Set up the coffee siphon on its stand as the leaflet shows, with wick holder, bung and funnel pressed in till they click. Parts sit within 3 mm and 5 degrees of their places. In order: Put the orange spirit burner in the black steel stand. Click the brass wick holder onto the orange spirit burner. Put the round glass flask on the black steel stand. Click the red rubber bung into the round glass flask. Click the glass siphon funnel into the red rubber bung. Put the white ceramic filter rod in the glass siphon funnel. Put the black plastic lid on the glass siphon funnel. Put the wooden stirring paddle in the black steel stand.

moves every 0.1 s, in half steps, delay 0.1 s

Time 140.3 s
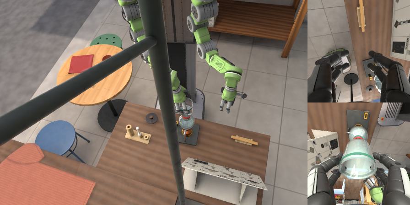C556 R509799437530595495517500599068t519456646i518540646m482537646r482459646e463764509 L568826448495599486451485414047t518531646i518468646m482468646r482532647e546786527

Ri502461489m502463489r502542488
Ri502461489m502463489r502542488
Ri502461489m502463489r502542488
R497498505i502461489m502463489r502542488
R497500505i502461489m502463489r502542488
R499504502t499519498i501470493m501471493r501532493
R499502502t500506500i501489499m501490499r501511499
Rt500499500i500501500m500501500r500499500
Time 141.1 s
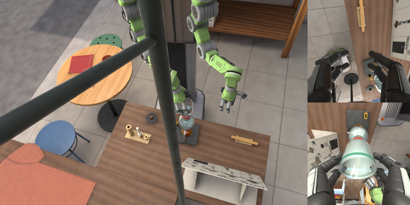C556 R509799437530595495517500599068t519456647i518540646m482537646r482459646e463764509 L568826448495599486451485414047t518531646i518468646m482468646r482532647e546786526

Rt500499500i500501500m500501500r500499500
Rt500498500i500501500m500501500r500499500
Rt500498500i500501500m500501500r500499500
Rt500495500i500506500m500506500r500494500
Ri500508500m500510500r500493500
Rt500499500i500505500m500510500r500496500
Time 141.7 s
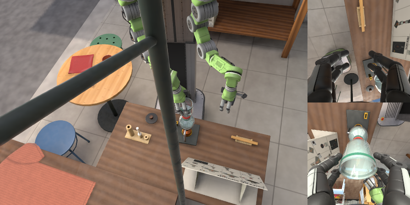C556 R509799437530595495517500599077t519452647i518544646m482542646r482455646e463764509 L568826448495599486451485414047t518531646i518468646m482468646r482532647e546786526

Rm500504500
hold
hold
R495482503
R491464506t499504500i500497500m500496500r500503500
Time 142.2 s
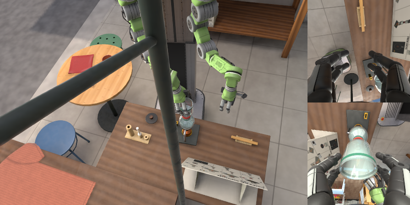C556 R509799437530595495517500599083t519451647i518549646m482550646r482451646e463764509 L568826448495599486451485414047t518531646i518468646m482468646r482532647e546786526

R489456505t499509500i500491500m500491500r500509500
R489460505t500512500i500487500m500487500r500512500
R487464505i500488500m500488500r500512500
R485468506t500497500i500488500m500488500r500512500
R471476508500496506500i500488500m500488500r500512500
